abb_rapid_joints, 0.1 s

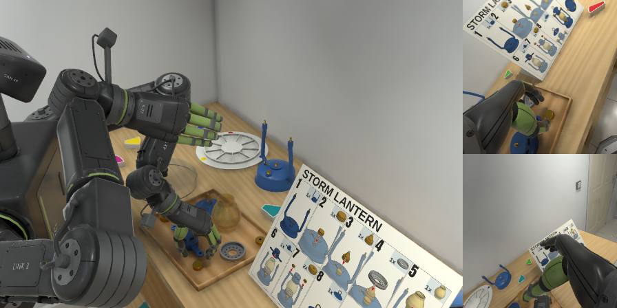R joints 118 34 -61 126 -104 93 -43, 378 -8 452, 34 73 -60, 91 -41 2, 96, tips 15 -12 123, 21 106 124, 4 106 125, -13 107 122, -28 104 102. L joints 96 28 -110 134 46 -85 109, 373 54 59, 0 0 -100, -100 7 0, 40, tips 15 -19 124, 23 -74 125, 6 -74 125, -10 -40 66, -21 -40 59. Torso joints 356. Base. Camera 414 -817 870, 5 85 -53, 100 -7 -2
T_ROB_R: MoveAbsJ [118.5,33.9,-60.9,125.7,-103.9,93.2,-43.4], vmax, fine, tool0;
T_ROB_R: g_MoveTo 96.0;
T_ROB_R: Set_thumb [14.9,-12.0,123.1];
T_ROB_R: Set_index [21.1,105.6,124.2];
T_ROB_R: Set_middle [3.9,106.2,125.3];
T_ROB_R: Set_ring [-12.6,106.7,121.6];
T_ROB_R: Set_little [-28.2,104.4,102.2];
T_ROB_L: MoveAbsJ [96.0,28.0,-109.6,133.9,46.1,-84.6,108.8], vmax, fine, tool0;
T_ROB_L: g_MoveTo 40.0;
T_ROB_L: Set_thumb [15.1,-19.2,124.2];
T_ROB_L: Set_index [23.4,-74.0,125.0];
T_ROB_L: Set_middle [6.2,-74.3,125.4];
T_ROB_L: Set_ring [-10.1,-40.0,66.1];
T_ROB_L: Set_little [-21.2,-39.7,59.2];
Set_torso [355.6];
Set_base [0.0,0.0,0.0];

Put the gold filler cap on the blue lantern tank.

T_ROB_R: MoveAbsJ [118.4,33.9,-60.9,125.8,-104.0,93.2,-43.3], vmax, fine, tool0;
T_ROB_L: MoveAbsJ [96.2,29.5,-111.2,134.3,44.0,-81.1,105.6], vmax, fine, tool0;
T_ROB_L: g_MoveTo 39.8;
T_ROB_L: Set_thumb [15.4,-19.4,124.1];
T_ROB_L: Set_index [23.4,-74.1,125.0];
T_ROB_L: Set_ring [-10.2,-40.1,65.7];
T_ROB_L: Set_little [-21.3,-38.7,60.0];
